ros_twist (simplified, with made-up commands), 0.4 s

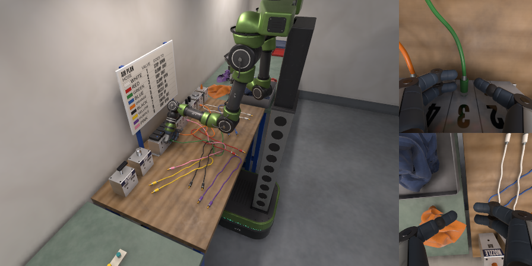R 299 -421 173, -10 0 -99, 0 100 0, 26, tips 0 -22 130, 12 21 131, -12 21 131. L 487 267 36, 0 0 -100, 5 100 0, 27, tips 0 23 129, 12 -21 130, -12 -21 130. Base. Camera -145 1180 969, 34 -71 -62, -91 -41 -3

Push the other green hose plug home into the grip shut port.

right_twist: {linear: {x: 0.000, y: 0.000, z: 0.000}, angular: {x: 0.00, y: 0.00, z: 0.00}}
right_gripper: {position: 0.027}
right_thumb: {thumb_x: 0.000, thumb_y: 0.000, thumb_z: 0.000}
right_index: {index_x: 0.000, index_y: 0.000, index_z: 0.000}
right_middle: {middle_x: 0.000, middle_y: 0.000, middle_z: 0.000}
left_twist: {linear: {x: -0.006, y: 0.002, z: 0.041}, angular: {x: -0.01, y: -0.03, z: 0.00}}
left_gripper: {position: 0.026}
left_thumb: {thumb_x: 0.000, thumb_y: -0.002, thumb_z: -0.002}
left_index: {index_x: 0.000, index_y: 0.000, index_z: 0.000}
left_middle: {middle_x: 0.000, middle_y: 0.000, middle_z: 0.000}
cmd_vel: {linear: {x: 0.000, y: 0.000}, angular: {z: 0.000}}
